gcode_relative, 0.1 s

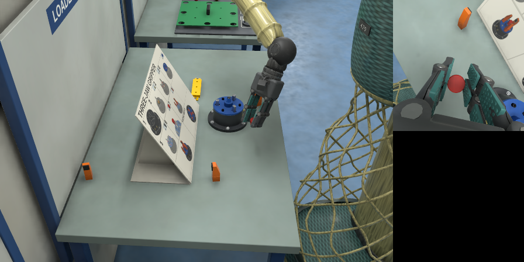R 492 -14 139, 38 25 -89, 56 -83 0, 28. Base. Camera 821 990 944, -11 -77 -63, -99 15 0

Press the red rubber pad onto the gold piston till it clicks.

G91 G1 X3.3 Y-22.6 Z5.7 A0.2 B0.3 C1.5 S0.4
